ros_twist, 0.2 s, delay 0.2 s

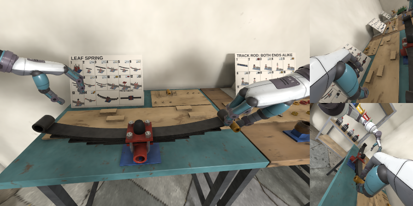R 531 -261 154, 27 23 -93, 5 97 26, 5, tips 22 40 153, 24 75 155, 9 56 79. L 718 298 169, 17 -20 -97, -63 73 -26, 57, tips 21 -19 153, 30 -97 155, 6 -96 155. Base. Head -4 31. Camera 272 -6 385, 85 -6 -52, -7 -100 0

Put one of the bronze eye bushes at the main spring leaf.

right_twist: {linear: {x: 0.000, y: 0.000, z: 0.000}, angular: {x: 0.00, y: 0.00, z: 0.00}}
right_gripper: {position: 0.008}
right_thumb: {thumb_x: 0.001, thumb_y: -0.008, thumb_z: 0.001}
right_index: {index_x: -0.001, index_y: 0.005, index_z: 0.002}
right_middle: {middle_x: 0.000, middle_y: 0.000, middle_z: 0.000}
left_twist: {linear: {x: 0.000, y: 0.000, z: 0.000}, angular: {x: 0.00, y: 0.00, z: 0.00}}
left_gripper: {position: 0.057}
left_thumb: {thumb_x: 0.000, thumb_y: 0.000, thumb_z: 0.000}
left_index: {index_x: 0.000, index_y: 0.000, index_z: 0.000}
left_middle: {middle_x: 0.000, middle_y: 0.000, middle_z: 0.000}
cmd_vel: {linear: {x: 0.000, y: 0.000}, angular: {z: 0.00}}
head: {pan: 0.00, tilt: 0.00}
